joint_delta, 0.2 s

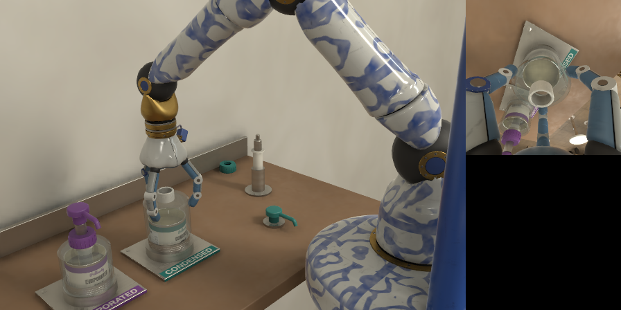R joints -37 34 -18 98 13 51 -163, 500 196 119, -1 0 -100, -100 6 1, 87, tips 0 -55 147, 43 24 146, -44 24 146. Torso joints 579. Base. Camera -289 762 615, 67 -64 -38, -70 -72 -3

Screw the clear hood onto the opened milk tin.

R528509537509480474515485t500516499i474488494m526487494
